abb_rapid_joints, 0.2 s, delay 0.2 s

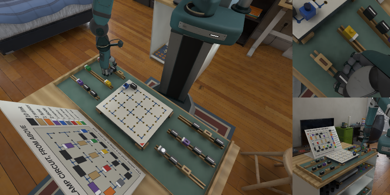R joints 49 52 108 20 -36, 324 -315 42, -59 13 -80, 78 -17 -60, 11, tips 17 49 120, 23 74 99, 5 76 104. Torso joints 716. Base. Camera 785 68 599, -53 -20 -83, -43 90 5
MoveAbsJ [48.9,52.2,107.9,20.0,-36.4], vmax, fine, tool0;
g_MoveTo 10.8;
Set_thumb [17.3,49.2,120.4];
Set_index [23.2,73.9,99.1];
Set_middle [5.0,76.3,104.4];
Set_torso [716.2];
Set_base [0.0,0.0,0.0];

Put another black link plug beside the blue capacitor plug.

MoveAbsJ [48.9,51.7,108.1,20.3,-36.4], vmax, fine, tool0;
g_MoveTo 0.0;
Set_thumb [19.3,56.8,116.9];
Set_index [23.1,73.1,99.3];
Set_middle [5.0,75.9,104.4];
Set_base [0.1,0.0,0.0];
